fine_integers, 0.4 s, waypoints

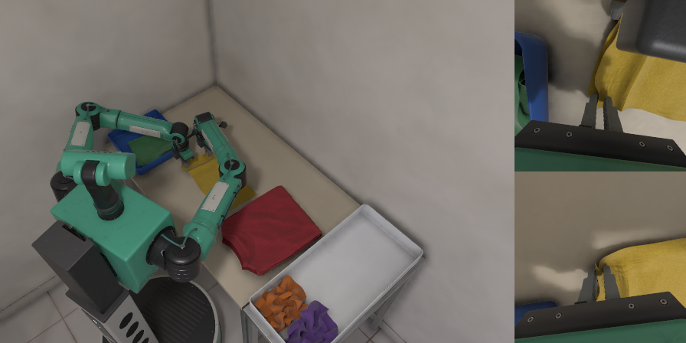R 674 135 19, 0 0 -100, -31 -95 0, 12. L 557 182 24, -1 0 -100, -30 -95 0, 12. Base. Camera -299 -758 1543, 52 33 -79, 54 -84 0
67401,13540,1943,-31005,4852,-11,1218,55652,18197,2361,31028,-4829,-163,1168,0,0,0

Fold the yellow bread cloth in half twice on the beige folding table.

67768,14542,2326,-31011,4849,3,1718,55866,19102,2667,31026,-4828,-165,1468,-3,-4,-3
